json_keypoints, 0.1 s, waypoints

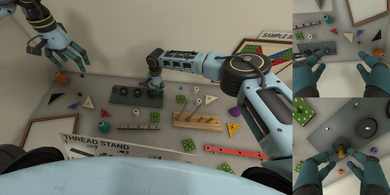R 522 -2 64, 0 0 -100, 61 80 0, 27, tips 19 -22 130, 19 21 131, -19 21 131, -19 -22 131. L 434 317 313, 0 -1 -100, 13 99 -1, 80, tips 18 48 131, 19 -48 131, -19 -49 131, -19 48 131. Base. Head 5 59. Camera 122 8 621, 51 4 -86, 9 -100 0
{"right": {"points": [522.6, -1.9, 184.3, 508.3, -20.9, 64.4, 536.6, 16.2, 64.2], "thumb": [18.6, -21.5, 130.5], "index": [18.6, 21.3, 130.6], "middle": [-18.6, 21.5, 130.8], "ring": [-18.6, -21.9, 130.8]}, "left": {"points": [434.0, 317.7, 432.7, 440.7, 366.8, 312.4, 428.0, 267.2, 313.0], "thumb": [18.1, 48.2, 130.8], "index": [18.6, -48.4, 130.9], "middle": [-18.6, -48.5, 131.0], "ring": [-18.6, 48.4, 131.2]}, "base": [0.0, 0.0, 0.000], "head": [0.085, 1.028]}

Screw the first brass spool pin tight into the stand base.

{"right": {"points": [526.0, 8.8, 184.2, 524.8, -15.2, 64.3, 526.9, 31.5, 64.1], "thumb": [18.6, -21.6, 130.4], "index": [18.6, 21.6, 130.5], "middle": [-18.6, 21.6, 130.7], "ring": [-18.6, -21.4, 130.8]}, "left": {"points": [433.7, 316.5, 433.2, 440.1, 366.2, 313.2, 428.2, 266.9, 313.2], "thumb": [18.2, 48.4, 130.8], "middle": [-18.6, -48.5, 130.9], "ring": [-18.6, 48.4, 131.1]}, "base": [-0.1, 0.0, 0.000], "head": [0.082, 1.027]}
